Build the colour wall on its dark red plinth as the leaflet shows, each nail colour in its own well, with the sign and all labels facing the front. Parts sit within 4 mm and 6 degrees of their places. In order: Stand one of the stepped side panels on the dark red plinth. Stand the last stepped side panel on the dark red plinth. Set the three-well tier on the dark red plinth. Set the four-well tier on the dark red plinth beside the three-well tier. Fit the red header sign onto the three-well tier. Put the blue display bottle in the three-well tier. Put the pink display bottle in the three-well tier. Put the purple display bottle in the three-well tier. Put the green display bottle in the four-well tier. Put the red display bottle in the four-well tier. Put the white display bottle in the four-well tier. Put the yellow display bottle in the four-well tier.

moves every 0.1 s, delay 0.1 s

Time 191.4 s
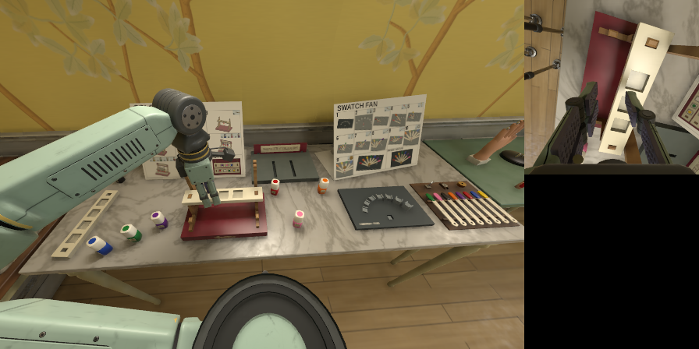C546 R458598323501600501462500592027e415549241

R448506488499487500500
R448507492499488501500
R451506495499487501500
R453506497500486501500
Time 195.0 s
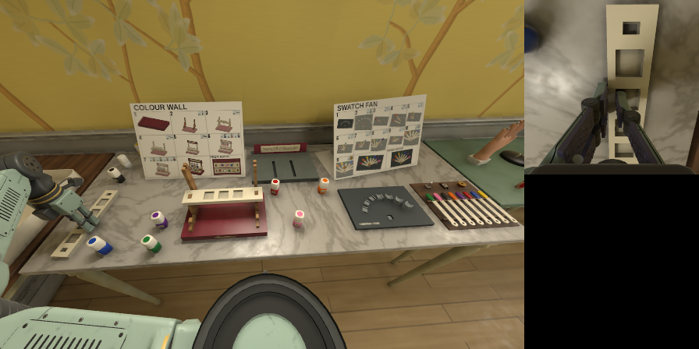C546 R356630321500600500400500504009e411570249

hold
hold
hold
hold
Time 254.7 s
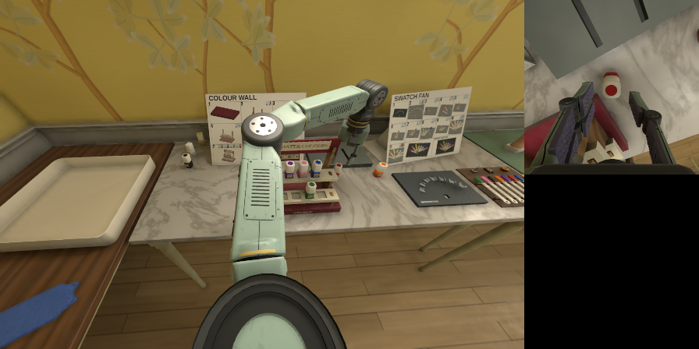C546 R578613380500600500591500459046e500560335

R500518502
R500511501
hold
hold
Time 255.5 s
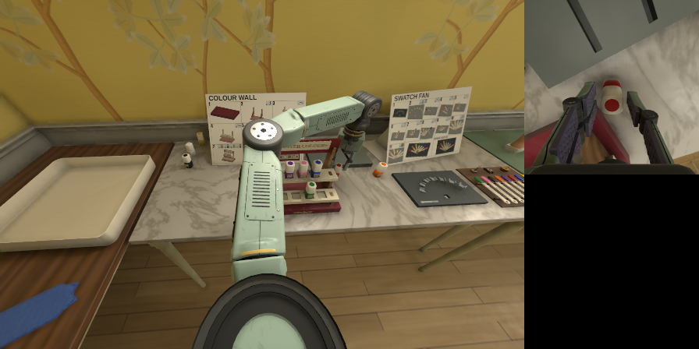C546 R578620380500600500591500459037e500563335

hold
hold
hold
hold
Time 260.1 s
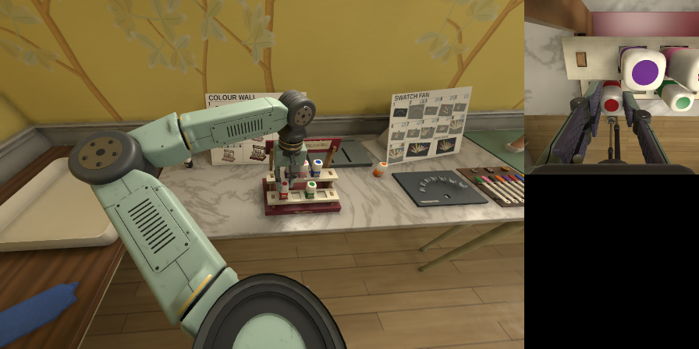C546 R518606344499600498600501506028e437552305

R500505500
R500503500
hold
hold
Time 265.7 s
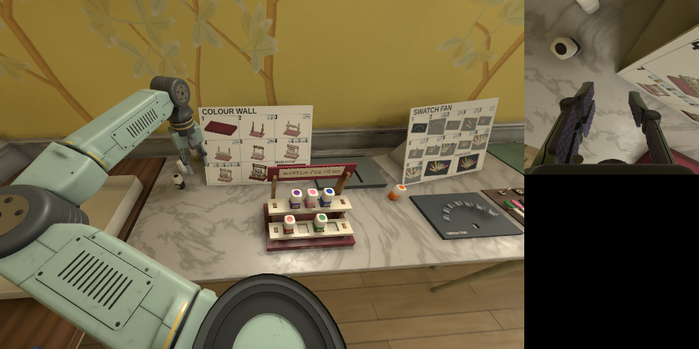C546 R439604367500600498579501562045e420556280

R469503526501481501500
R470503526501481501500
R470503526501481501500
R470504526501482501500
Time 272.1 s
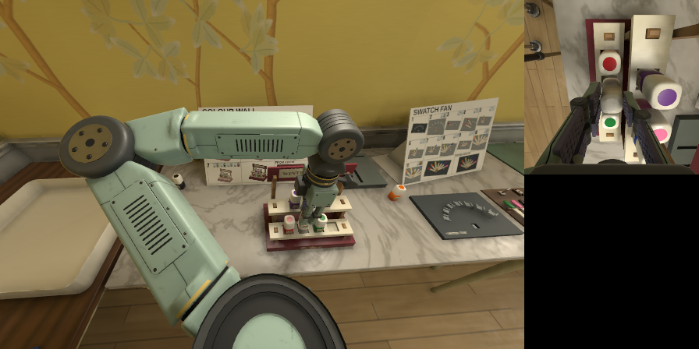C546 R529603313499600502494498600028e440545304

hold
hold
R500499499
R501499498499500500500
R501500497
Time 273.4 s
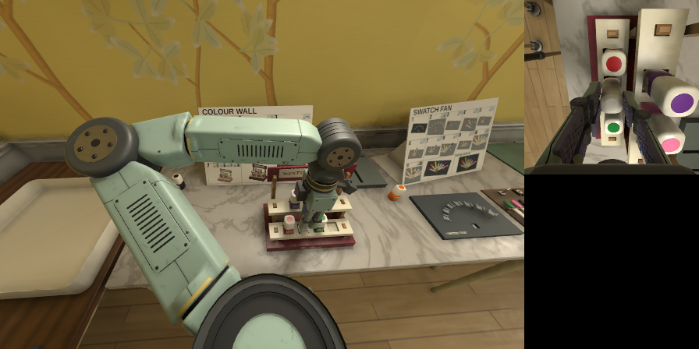C546 R530606311499600501494499600028e440546305

R500505499
R500504499
hold
hold
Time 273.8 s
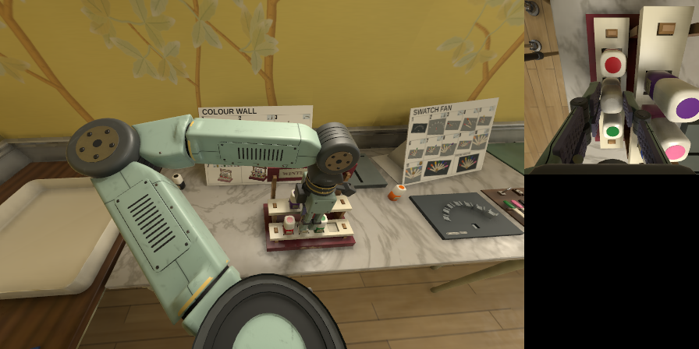C546 R530608311499600502494498600028e440547306

R500501500500500500514
R500501500500500500505
R500500500
hold
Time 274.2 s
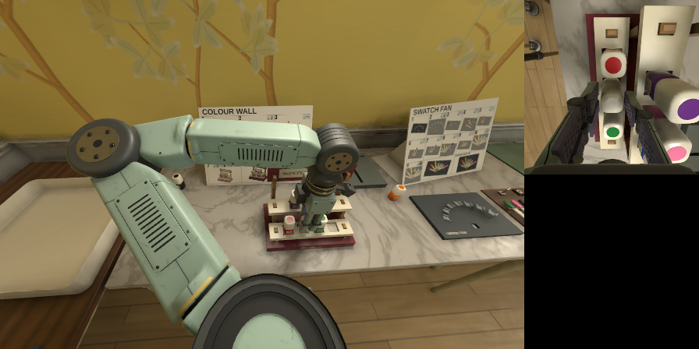C546 R530608311499600502494498600033e440547306

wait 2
R500489500
R500476499
R500462499
R497455500
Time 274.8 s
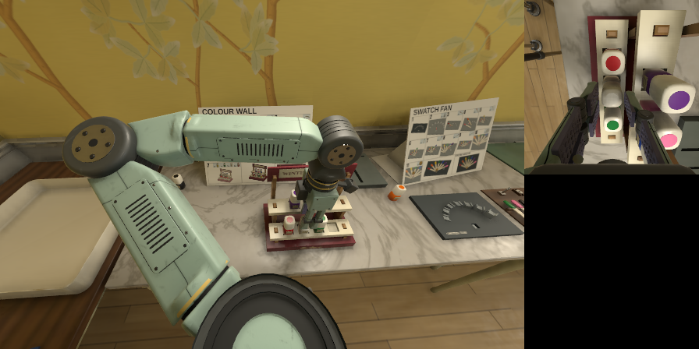C546 R530601311499600502494498600033e440543304

R483458504
R467467508500501500500
R457479511500507501500
R455491512501513503512e475515474
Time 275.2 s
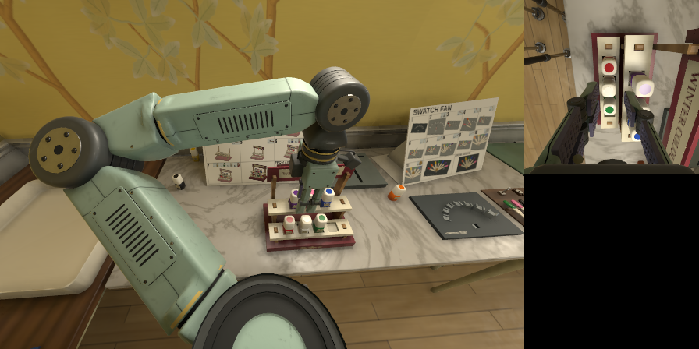C546 R523585313500600502495498600033e435543298

R453497512502516504500e475505463
R449499512503517504500e475502455
R447501512503516504500e479498450
R446503513502516504500e481500450
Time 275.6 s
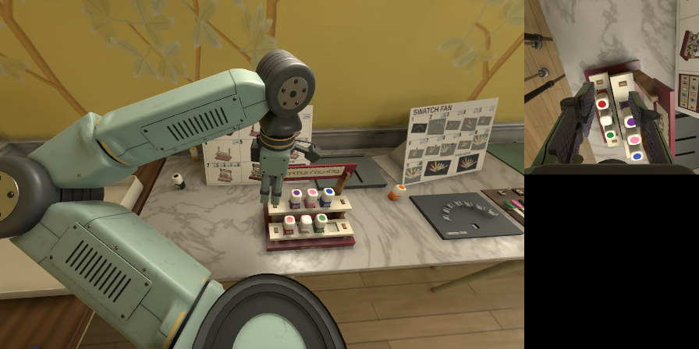C546 R499583319496600506521495598045e421547276

R449503514502515504500e486502456
R449504516502514504500e490501460
R448503519502514504500e492503466
R450502522502515503500e495502473
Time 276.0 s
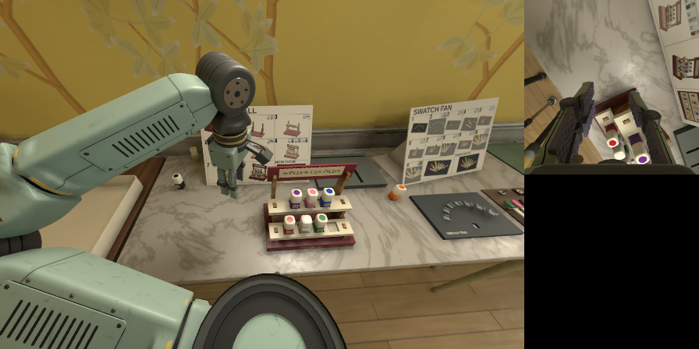C546 R477584326493599510542494591045e416549259

R451502526503516503500e497502480
R454501529503515504500e497506492
R458499534503515504500
R461498538503516504500
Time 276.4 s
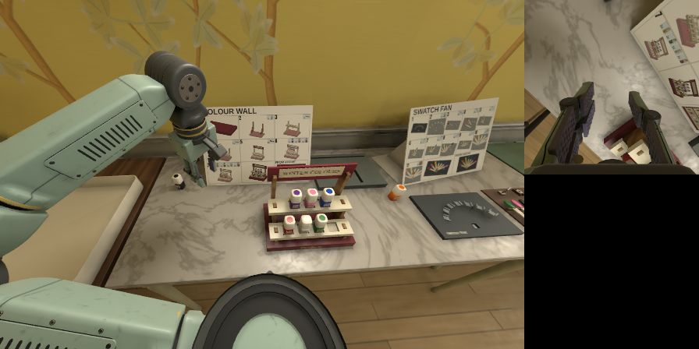C546 R456584337492599515562493578045e415552256

R464497542503516504500
R467496544503515504500
R471494548503515504500
R475494550503514504500
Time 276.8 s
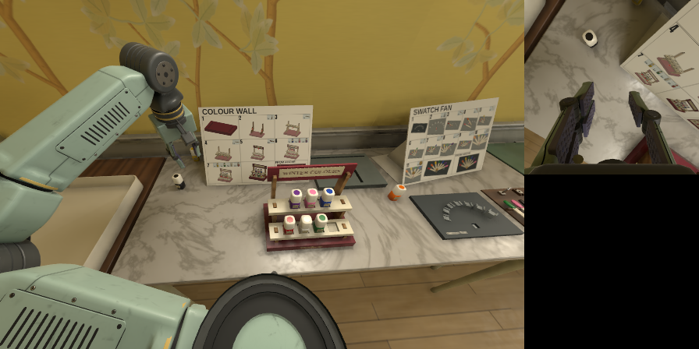C546 R442583353492598519577494563045e415554263

R478494552503515504500
R481495553503515504500
R483499551504516504500
R484504550504517504500
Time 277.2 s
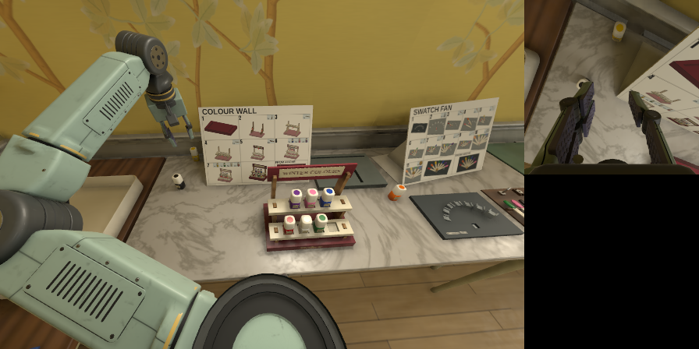C546 R432580375493597524590496544045e420554278

R486512546504517504500
R488518542504516504500
R489528537503510503500
R490539533
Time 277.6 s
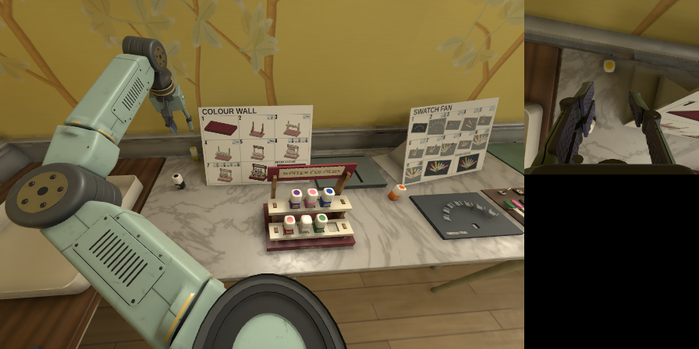C546 R425586397495595530598499518045e427559294

R492546524
R495547514501500501500
R497539506
R499528502
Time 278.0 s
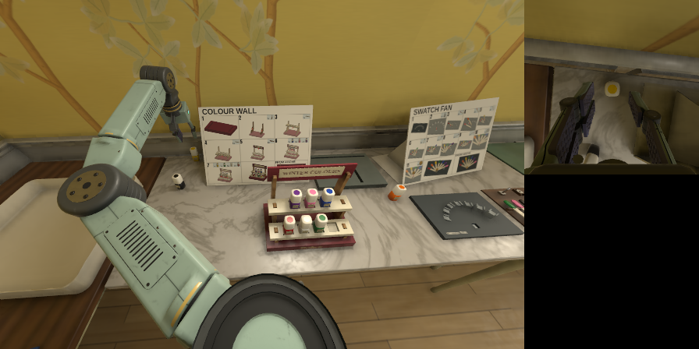C546 R422603405495595530599500517045e428566298

R501514501
R501505500
hold
hold
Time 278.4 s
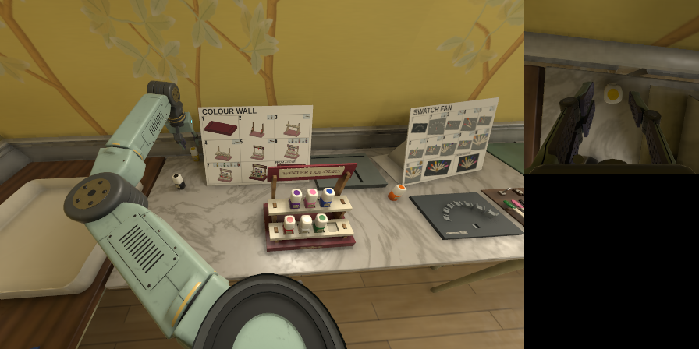C546 R422610405495595531599500517045e427570298

R501510502500499500500
R502519503
R502523503
R501519502
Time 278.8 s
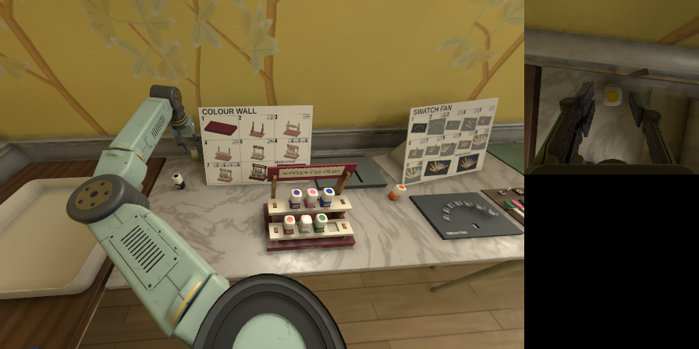C546 R422614406494595531598500518045e427572298

R501510501
hold
R500501499
R500500499500500500460
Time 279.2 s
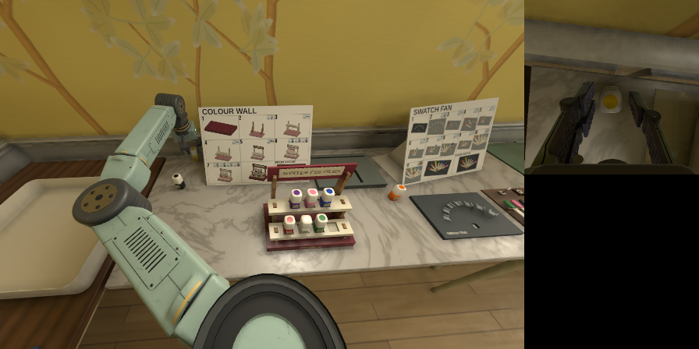C546 R423620407494595531598500517045e427574298

R500500500500500500460
R500500500500500500460
R500500500500500500462
hold
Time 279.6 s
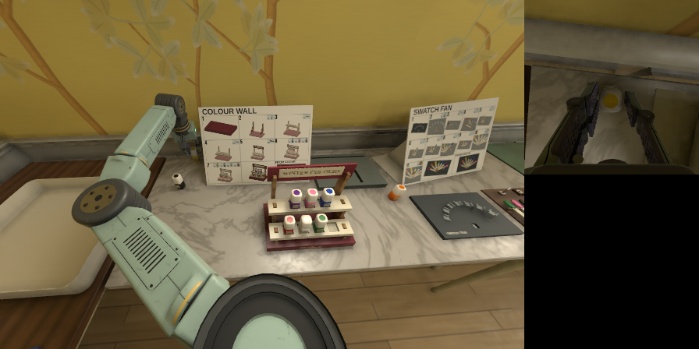C546 R423620406494595531598500517030e427574298

hold
hold
hold
hold
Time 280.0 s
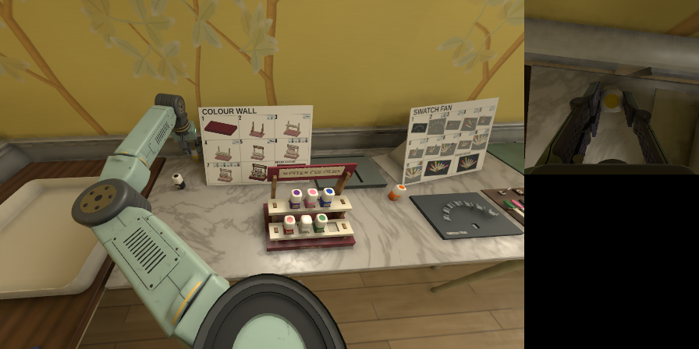C546 R423620406494595531598500517028e427574298

hold
R500488500
R500475501
R501461501
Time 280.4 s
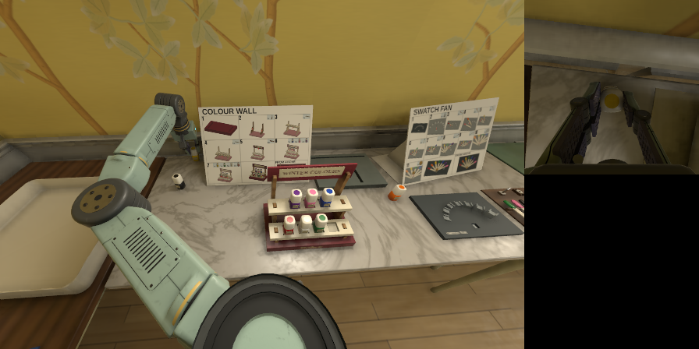C546 R423618406494595531598500518028e427573298

R502452500
R504449494
R507454485
R512463471
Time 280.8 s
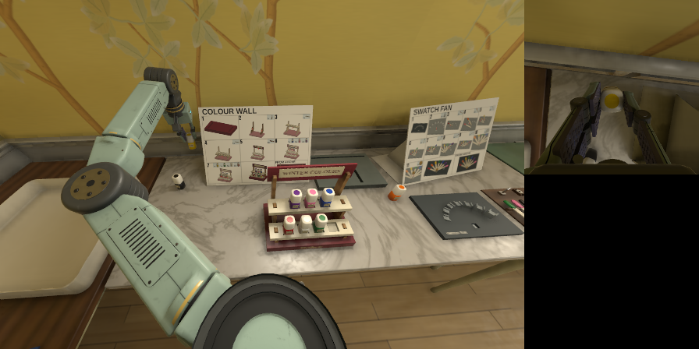C546 R424596405494595531598500517028e428561297

R516474458500501499500e480493465
R518484452499502499500e479500462
R519492450499503499500e480502460
R520498450499503499500
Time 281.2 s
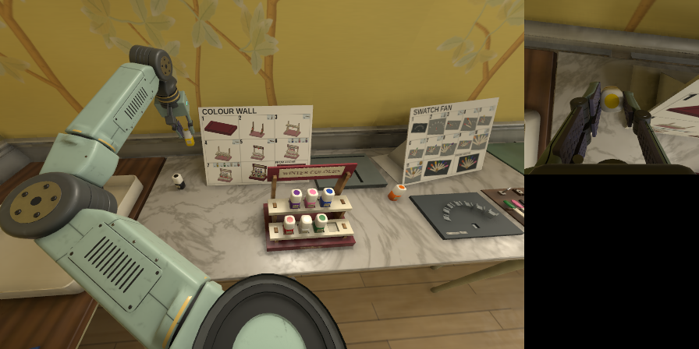C546 R430586389494595532599500516028e422559285

R521501450498503498500
R523502450
R524502451499502499500
R527502453499503499500
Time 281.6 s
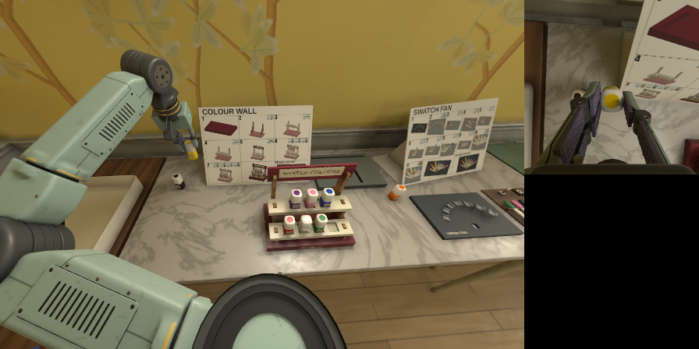C546 R439586367496595531599500513028e415560268

R530501455499503499500
R533499457499503499500
R535497459
R538496462498502499500
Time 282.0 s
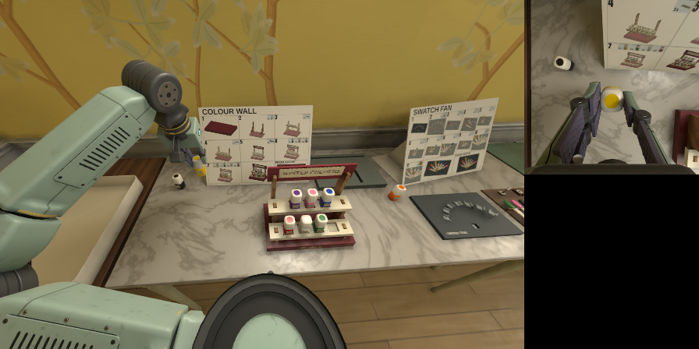C546 R454585345497595532600500509028e412561253

R541495466499502499500
R544494470
R546494473499501499500
R549492477
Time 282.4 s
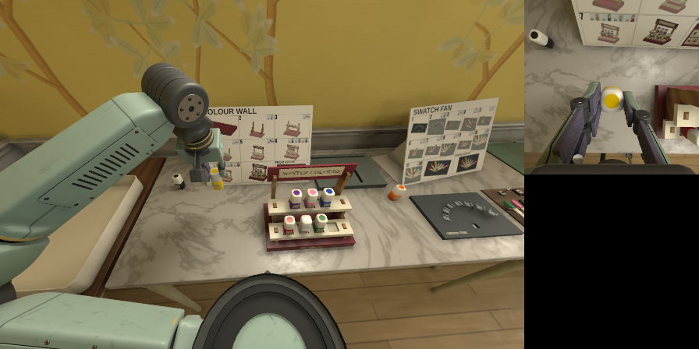C546 R469583332498595532600500507028e413557251

R552490480
R554489483e515466524
R554488486e519465529
R554488488e520475542
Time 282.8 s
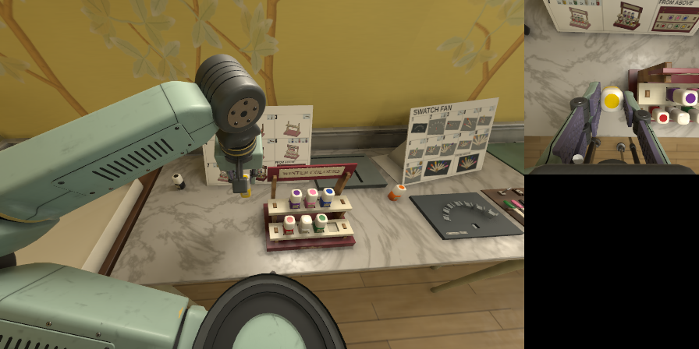C546 R491579323498595531600500507028e418545259

R553489491e524484554
R553490492e529485556
R553492493e535488558
R553497492e541492558
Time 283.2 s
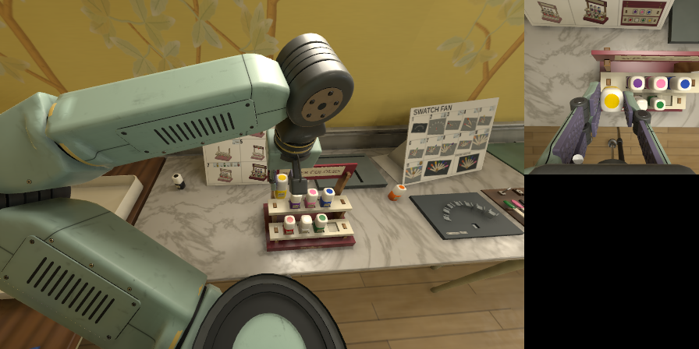C546 R517574318498595531600500507028e433533286

R554502492e546494555
R552510492e549500552
R549518492500501499500e549506548
R542530493e545515544
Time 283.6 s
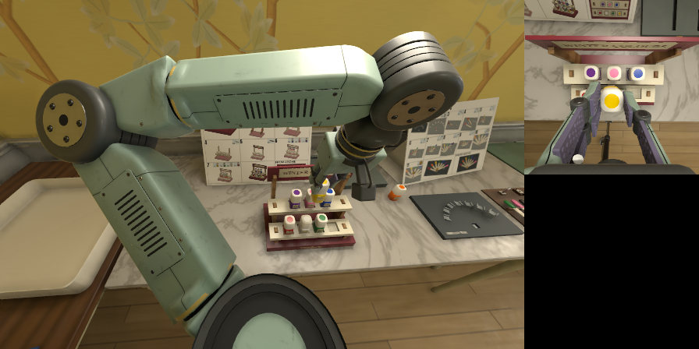C546 R537575315498595530600500507028e449532304

R532539495e535515532
R521545496e524523526
R510545497e515530522
R504538499e507525515
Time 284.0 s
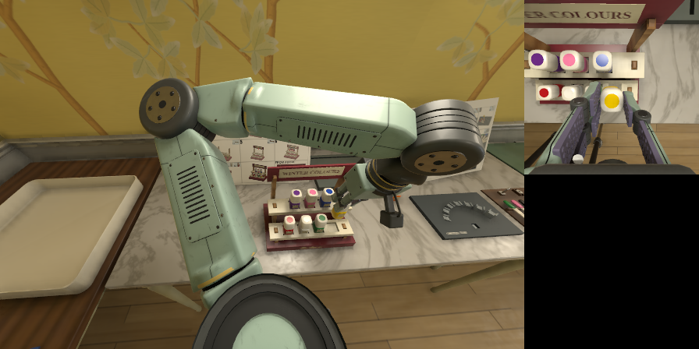C546 R553594312499595531600500506028e468542322

R501526500e502513507
R500513499e499506503
hold
hold
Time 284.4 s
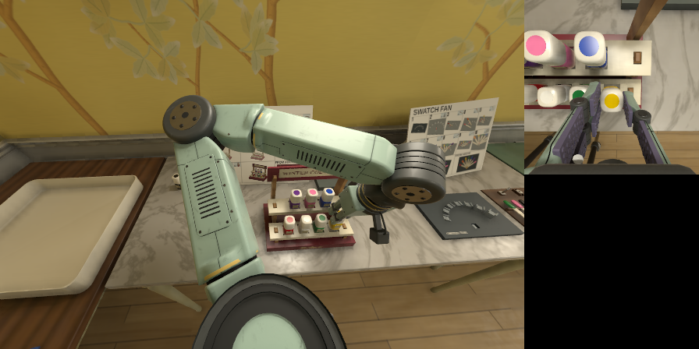C546 R553603312499595531600499506028e469545324

hold
R500500501
R500502502
R500504502500499499500
R501504500
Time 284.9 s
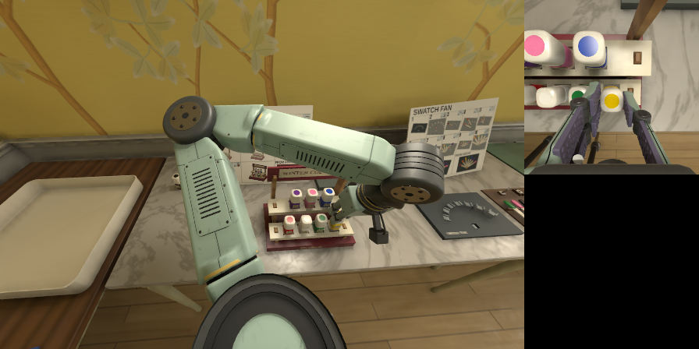C546 R553604312499595530600499506028e468546324

R500505500
R500505500
R500505500
R500505499
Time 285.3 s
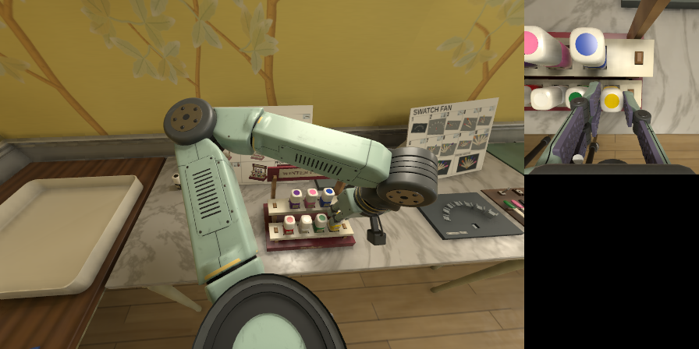C546 R553606312500595530600498507028e468547324

R500505499
R500505500
R500504500
R500502500
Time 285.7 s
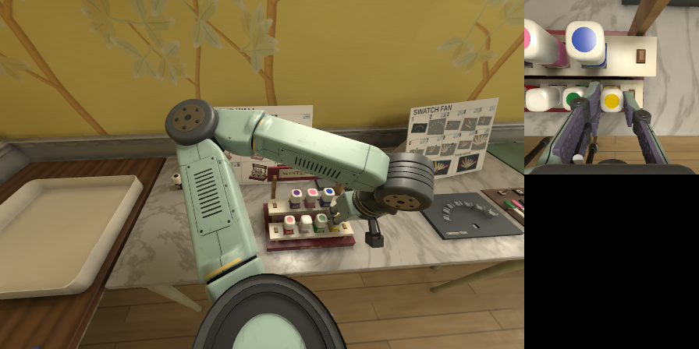C546 R553608312500595531600498507028e469547325

hold
hold
R500501500500500500515
R500501500500500500505
hold
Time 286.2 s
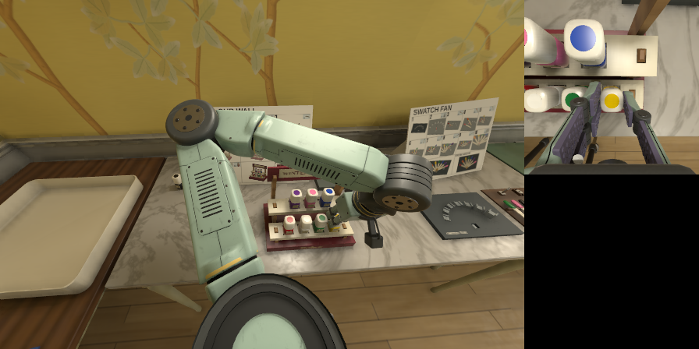C546 R553609312500595531600498507029e469547325

hold
hold
hold
R501491500
R500481499
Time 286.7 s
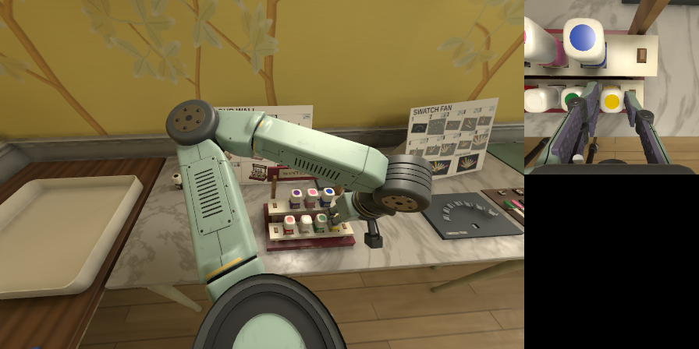C546 R553608312500595531600498507033e469547325

R493477494496501500500
R485477489492501500540
R478473485489500500540
R475470482488500501540
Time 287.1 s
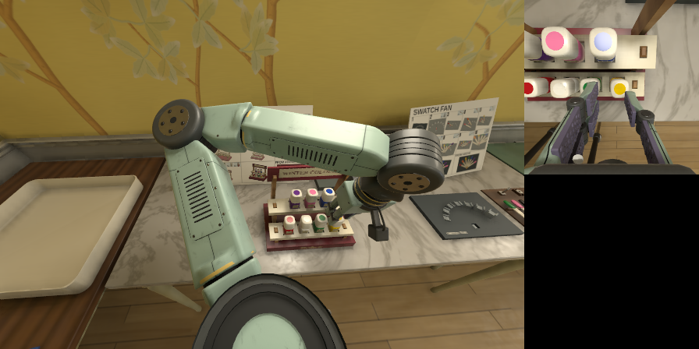C546 R549598309501597523600498506037e464546322

R475470482487500501540
R477473484487500501540e478500487
R482481488489500501540e480492484
R488488492492500501540e487493488
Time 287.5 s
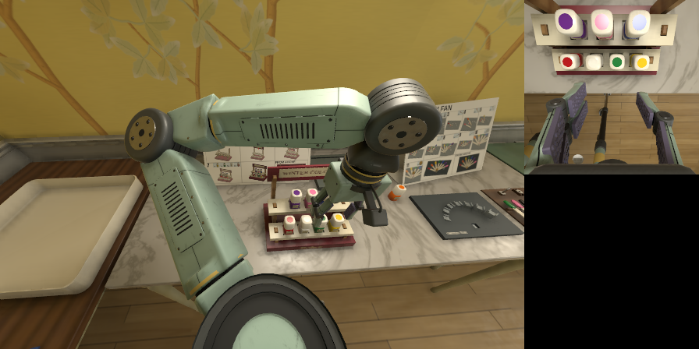C546 R539585301500600505600499506069e454548317

R494494496496500500534
hold
hold
hold
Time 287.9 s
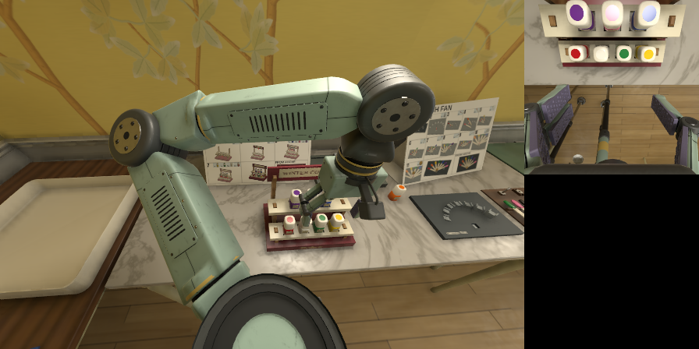C546 R537583300500600500600500506108e450546314

hold
hold
hold
hold
